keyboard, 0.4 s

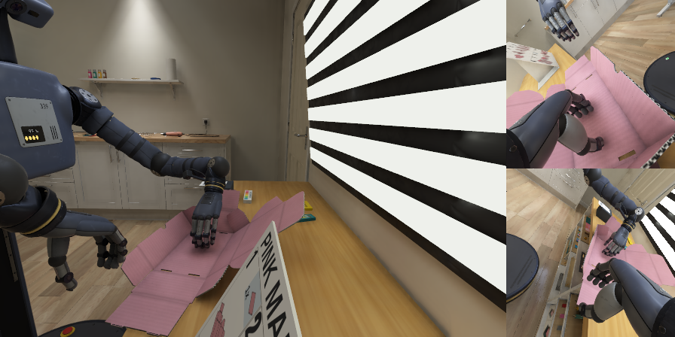R -289 275 371, 3 100 1, 30 -2 96, 45, tips 15 17 124, 21 77 125, 4 77 125, -12 77 122, -27 79 109. L -143 358 645, 1 100 0, 20 0 98, 53, tips 15 -12 124, 21 -80 125, 4 -81 125, -13 -81 122, -28 -83 110. Base. Camera 376, 0 22 98, 100 -2 0

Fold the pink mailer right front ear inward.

R> x1 L> f6 x1 index 0 -2 0 middle -1 0 1
